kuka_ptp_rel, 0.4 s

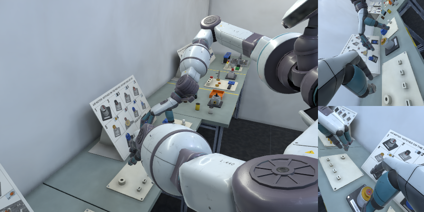R joints -47 120 44 135 29 -46 98, 573 -166 102, 5 18 -98, 98 16 8, 119, tips 22 -14 152, 34 126 155, 9 130 154. L joints 117 51 -115 118 57 -18 -2, 664 47 116, 46 -12 -88, -9 98 -18, 4, tips 22 -40 153, 24 -76 155, 8 -54 93. Torso joints 488. Camera 529 755 684, 4 -90 -44, -100 -6 2

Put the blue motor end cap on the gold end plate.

R: PTP_REL {A1 12.42, A2 -7.25, A3 -10.54, A4 -0.59, A5 9.68, A6 9.41, A7 -20.65}
R: GRIP(96.7)
R: SET_thumb({thumb_x -0.8, thumb_y 12.7, thumb_z 1.2})
R: SET_index({index_x -0.3, index_y -14.1, index_z 0.6})
R: SET_middle({middle_x 0.0, middle_y -14.7, middle_z 0.0})
L: GRIP(4.2)
